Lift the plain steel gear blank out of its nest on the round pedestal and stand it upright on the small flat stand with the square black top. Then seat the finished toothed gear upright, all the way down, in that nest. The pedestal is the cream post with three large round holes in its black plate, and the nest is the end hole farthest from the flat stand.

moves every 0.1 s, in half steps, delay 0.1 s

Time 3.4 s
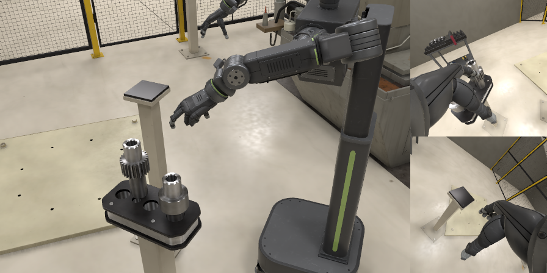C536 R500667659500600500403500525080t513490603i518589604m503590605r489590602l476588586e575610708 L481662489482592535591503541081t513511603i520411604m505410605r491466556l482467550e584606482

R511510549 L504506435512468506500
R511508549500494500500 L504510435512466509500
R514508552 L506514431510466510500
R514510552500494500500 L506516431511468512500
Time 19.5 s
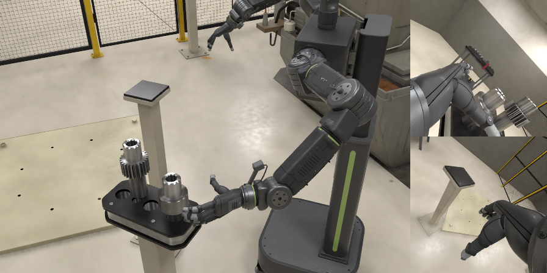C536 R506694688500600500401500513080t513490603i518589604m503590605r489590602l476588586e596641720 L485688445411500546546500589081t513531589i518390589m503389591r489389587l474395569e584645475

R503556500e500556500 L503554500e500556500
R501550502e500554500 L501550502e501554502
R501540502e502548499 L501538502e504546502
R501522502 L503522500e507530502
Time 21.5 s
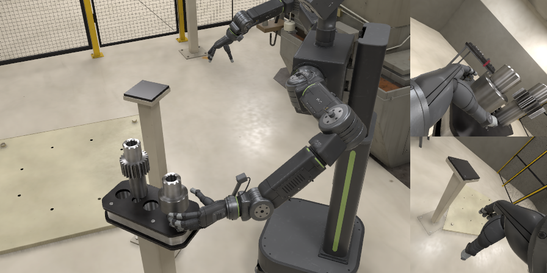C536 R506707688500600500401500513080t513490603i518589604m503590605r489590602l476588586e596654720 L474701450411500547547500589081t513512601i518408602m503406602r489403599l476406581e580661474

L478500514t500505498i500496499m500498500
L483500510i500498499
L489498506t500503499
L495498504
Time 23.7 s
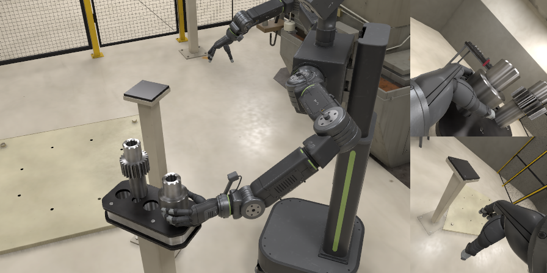C536 R506707688500600500401500513080t513490603i518589604m503590605r489590602l476588586e596654720 L470701452411500546546500589074t512504605i517417606m504418605r489421602l477421590e577662474

Lt502463499i500524500m500516499r500503500l500502501
hold
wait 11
Lt499490500i500509501m500512500r500513500l497500500
Li500510501m500513500r498510501l497512503
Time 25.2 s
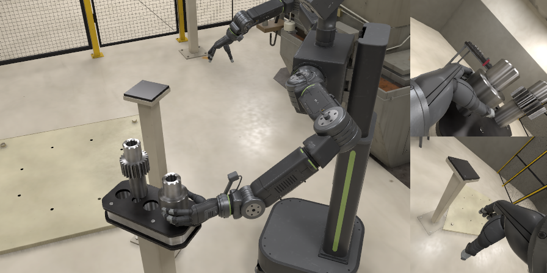C536 R506707688500600500401500514080t513490603i518589604m503590605r489590602l476588586e596654720 L470701452412500547547500588072t512503605i518418605m503418605r489425602l477423591e577662474

Lt500489500r498508502l498514503
Lt500487500i500508501m500511500r498507502l498512502
Lr497507502l496505501
Lr498507502l495503500
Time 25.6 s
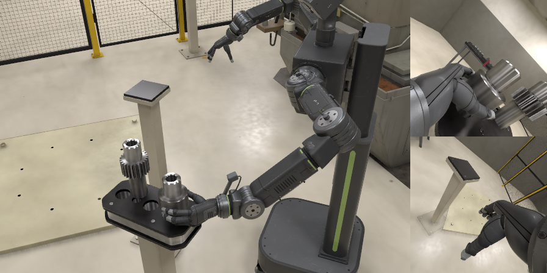C536 R506707687500600500401500513080t513490603i518589604m503590605r489590602l476588586e596654720 L469701452411500546546500589073t513505604i518420605m503420606r487435605l474436594e576662474

Lt499486500r500510500l497503500
Lt500485500
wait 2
Ll499505500
L504496502t500487500m500511500
L504494502i500508501
L504490502t500486499
L505488504t500485499
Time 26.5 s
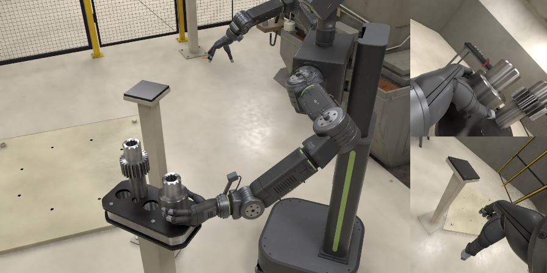C536 R506707688500600500401500513080t513490603i518589604m503590605r489590602l476588586e596654720 L469701452411501546546501589072t513505604i517420605m503421606r485436606l473437595e577663474

L505488504m501511499
L504486502
L504484502
L505484504
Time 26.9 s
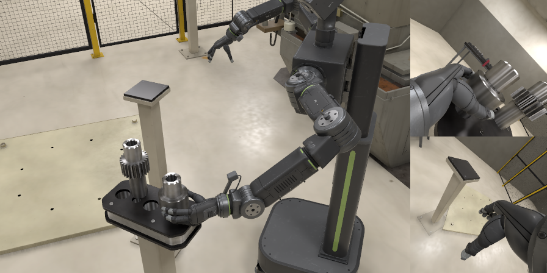C536 R506707687500600500401500513080t513490603i518589604m503590605r489590602l476588586e596654720 L469701452411501546546501589072t511505604i517420605m502421606r484436606l471437595e577662474

L505484504
L505484504
L505484504
hold
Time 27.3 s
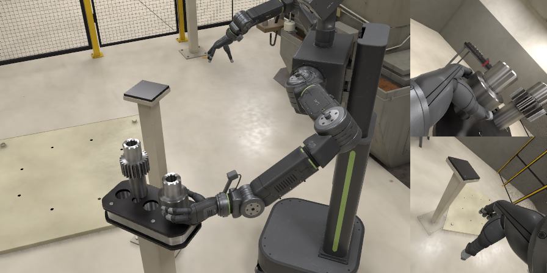C536 R506707687500600500401500513080t513490603i518589604m503590605r489590602l476588586e596654720 L469700452411501546546501589072t508504603i517420605m502421606r484436606l469437594e578662474

L505486504
hold
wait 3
L505486504
L504482505
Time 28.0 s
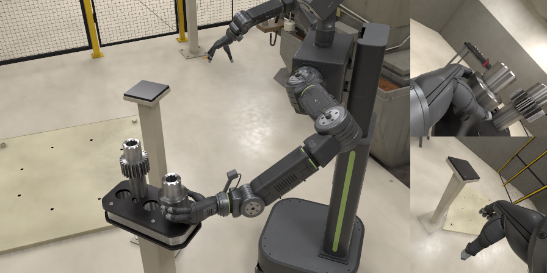C536 R506707687500600500401500514080t513490603i518589604m503590605r489590602l476588586e596654720 L469699452411500546546501589072t507504603i517419605m502420606r484436606l468437594e578661474

L504480505
L505476506
L506474505
L506472505
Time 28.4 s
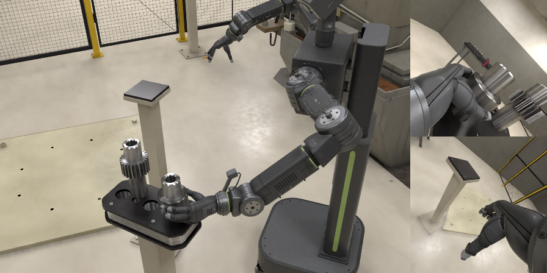C536 R506707687500600500401500513080t513490603i518589604m503590605r489590602l476588586e596654720 L469698452411501546546500589072t506504603i516419605m502420606r483436606l468437594e578661474

L506470505
L506470505
L506462505
L505464504
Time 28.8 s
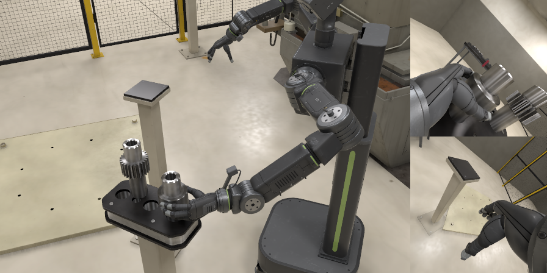C536 R506707687500600500401500514080t513490603i518589604m503590605r489590602l476588586e597654720 L469696452411500546546500589072t506504603i516419605m502420606r482436606l468437594e579660474

L505468504
L506476505
L506480505
L506482505
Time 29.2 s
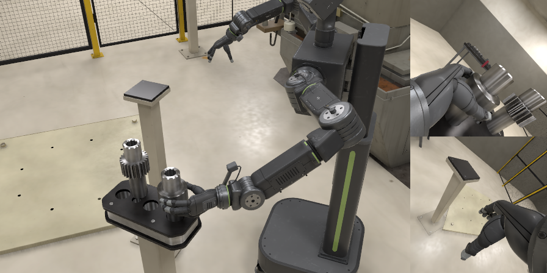C536 R506707687500600500401500514080t513490603i518589604m503590605r489590602l476588586e596654720 L469693452411500546546500589072t506504603i516419605m502420606r482436606l468437594e580658475

hold
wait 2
L506484505
L505482504
L505478504
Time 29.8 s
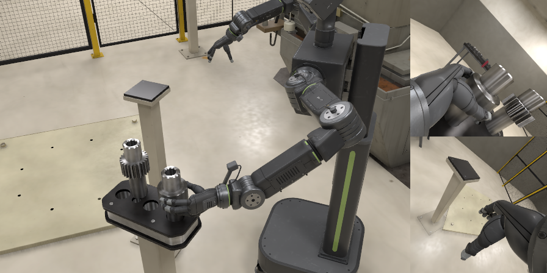C536 R506707687500600500401500513080t513490603i518589604m503590605r489590602l476588586e596654720 L469692452411500546546500589072t506504603i516419605m502420606r482436606l468437594e580658475

L505474504
L505474504e502504499
L505474504e502504499
L505474504e499504498
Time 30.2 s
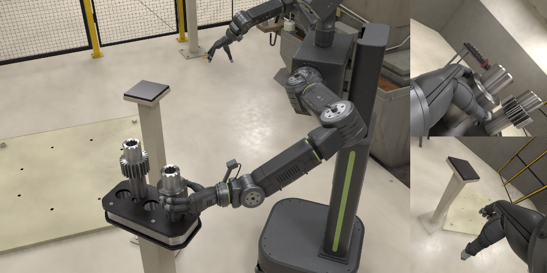C536 R506707687500600500401500514080t513490603i518589604m503590605r489590602l476588586e596654720 L469691452411500546546500589072t506504603i516419605m502420606r482436606l468437594e581658475

L507472502e497498500
L505472504e498494501
L506472505
L506476505
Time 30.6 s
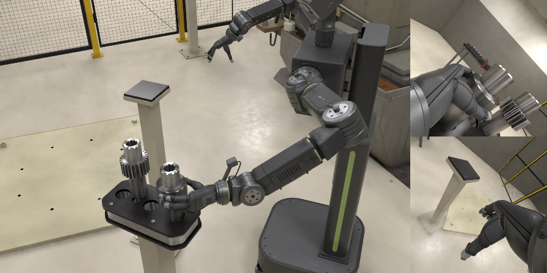C536 R506707687500600500401500513080t513490603i518589604m503590605r489590602l476588586e596654720 L469689451411500546546500589072t506504603i516419605m502420606r482436606l468437594e582658475

L506478505
L506480505
hold
hold
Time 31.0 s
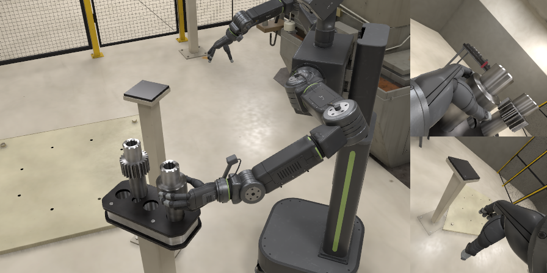C536 R506707687500600500401500514080t513490603i518589604m503590605r489590602l476588586e596654720 L469687451411500546546500589072t506504603i516419605m502420606r482436606l468437594e582657475

hold
hold
hold
L506484505
L509482508
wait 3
